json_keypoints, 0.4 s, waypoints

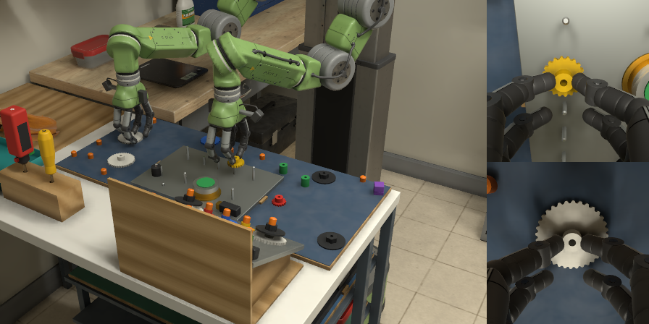R 518 -263 33, 0 0 -100, -99 -12 0, 13, tips 18 -10 146, 18 19 146, -18 22 147, -18 -22 147. L 504 53 72, 0 0 -100, 99 12 0, 12, tips 18 10 147, 18 -18 145, -18 -23 146, -18 23 146. Base. Camera 1470 883 793, -67 -54 -50, -63 78 -1
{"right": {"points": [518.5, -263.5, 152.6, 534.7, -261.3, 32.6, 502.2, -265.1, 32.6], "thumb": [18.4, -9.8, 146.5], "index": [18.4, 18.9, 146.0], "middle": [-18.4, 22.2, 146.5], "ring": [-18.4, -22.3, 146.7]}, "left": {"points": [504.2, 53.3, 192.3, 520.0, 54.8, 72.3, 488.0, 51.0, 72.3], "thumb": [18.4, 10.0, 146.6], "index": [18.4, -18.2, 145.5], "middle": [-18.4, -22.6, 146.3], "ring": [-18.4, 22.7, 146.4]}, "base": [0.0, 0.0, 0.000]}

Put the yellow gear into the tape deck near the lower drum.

{"right": {"points": [518.5, -263.4, 152.3, 528.3, -261.9, 32.3, 508.5, -264.3, 32.3], "thumb": [18.4, -4.4, 144.2], "index": [18.4, 10.5, 143.7], "middle": [-18.4, 22.0, 147.0], "ring": [-18.4, -22.8, 147.2]}, "left": {"points": [505.5, 52.2, 190.1, 515.3, 52.9, 70.1, 495.3, 50.5, 70.1], "thumb": [18.4, 3.8, 144.2], "index": [18.4, -9.9, 142.1], "middle": [-18.4, -22.5, 146.4], "ring": [-18.4, 22.6, 146.5]}, "base": [-0.1, 0.0, 0.000]}
